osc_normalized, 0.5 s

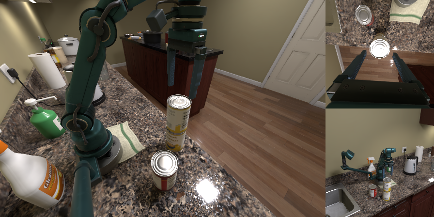R 262 -115 266, 0 0 -100, 0 100 0, 80. Camera 50 -329 420, 45 65 -61, 82 -57 0

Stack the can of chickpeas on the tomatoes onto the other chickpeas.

[-0.001, 0.000, 0.004, 0.000, 0.000, 0.000, -1.00]
